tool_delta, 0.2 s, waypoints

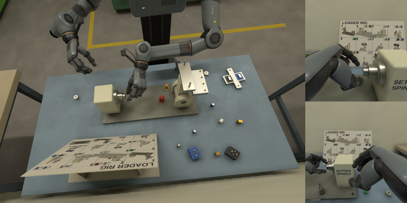R -320 559 423, 58 74 -35, -24 -26 -94, 29, tips 17 24 124, 26 69 125, 6 70 125, -13 40 66. L -146 637 309, -53 71 -46, -38 29 88, 18, tips 16 -22 123, 26 -71 125, 6 -43 74, -13 -40 65. Base. Camera 752, -5 92 40, 100 5 0

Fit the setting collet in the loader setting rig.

R500500500500500500501t500500500i500500500m500500500r500500500 L503501500502486507504t501502500i500499500m500499501r500500502 B500500500
